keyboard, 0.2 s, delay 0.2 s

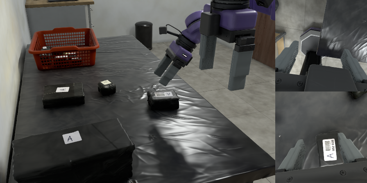R 78 379 877, -56 82 -9, -15 0 99, 70. L 158 208 499, 0 100 0, -30 0 95, 94. Camera 501, 0 44 90, 100 1 0

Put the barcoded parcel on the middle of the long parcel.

R> d4 f11 w5 z24
